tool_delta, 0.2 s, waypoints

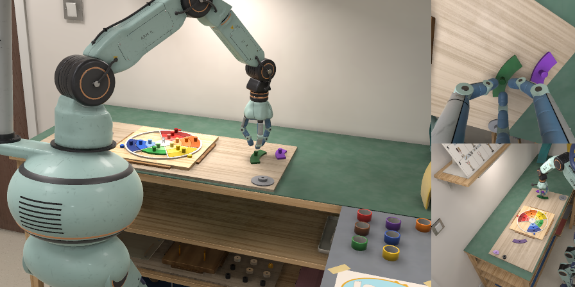R 150 674 1742, 0 100 0, 92 0 -39, 21, tips 0 -19 146, 16 9 147, -16 9 147. Base. Camera 734, 1 36 93, 100 -2 0

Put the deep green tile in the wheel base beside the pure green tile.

R500500502500500500499t500501501i500500500m500500500
